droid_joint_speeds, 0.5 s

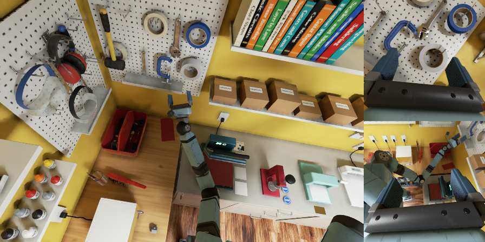R joints 105 18 -28 107 -73 88 10, 333 -57 941, 12 87 -48, 98 -2 22, 94. L joints 45 -12 32 96 40 -19 146, 751 474 609, 81 30 50, 4 -88 47, 94. Torso joints 542. Camera 148 460 1305, 54 -3 -84, 14 -98 12

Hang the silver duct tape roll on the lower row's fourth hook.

done
